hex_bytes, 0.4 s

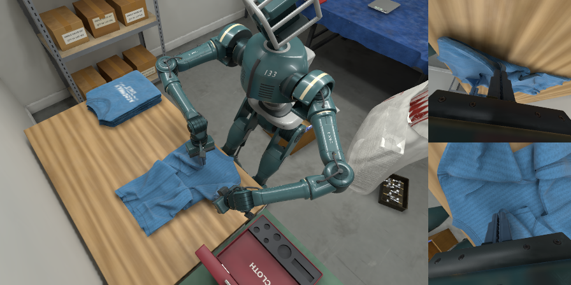R -49 979 637, 7 99 -15, -91 0 -41, 2. L 17 971 463, -38 82 43, -75 0 -66, 2. Base. Camera 1871, 0 80 60, 100 0 0

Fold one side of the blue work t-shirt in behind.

8DC8A496B7E58138FFFFF800800800800800800FFF800800800
